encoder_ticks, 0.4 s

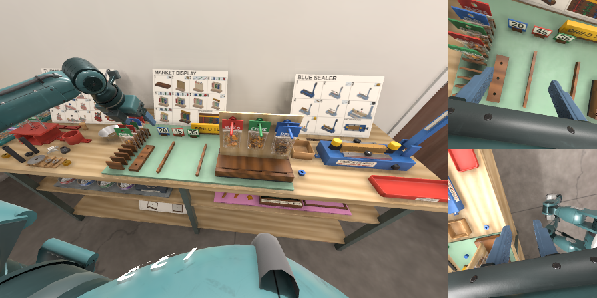R joints 139 67 -108 106 -64 111 -58, 366 -342 333, -1 0 -100, -99 -14 1, 35. L joints 87 81 -76 109 76 -76 37, 488 426 202, 49 7 -87, 15 -99 1, 88. Torso joints 352. Base. Head 14 42. Camera 110 20 487, 72 18 -67, 24 -97 0
3628,2815,816,3254,1319,3313,1392,35,3033,2975,1185,3289,2910,1183,2469,88,352,0,0,2048,2208,2525

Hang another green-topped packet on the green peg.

3628,2815,816,3254,1319,3313,1392,35,2969,3014,1180,3095,2968,1299,2241,88,352,0,0,2048,2209,2525
